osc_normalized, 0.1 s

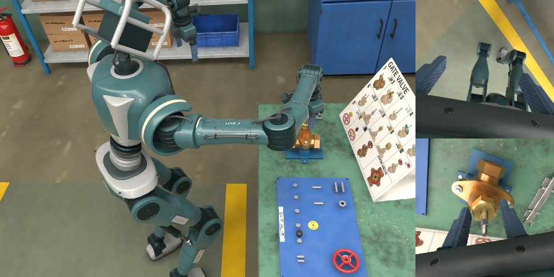R 521 -290 139, 0 0 -100, 11 99 0, 43. L 314 161 287, 0 0 -100, 0 -100 0, 110. Base. Camera -250 -1054 1196, 31 62 -72, 84 -53 -9

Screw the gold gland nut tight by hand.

[0.000, 0.000, 0.000, 0.000, -0.001, 0.006, 0.95, 0.000, 0.000, 0.000, 0.000, 0.000, 0.000, -1.00, 0.000, 0.000, 0.000]
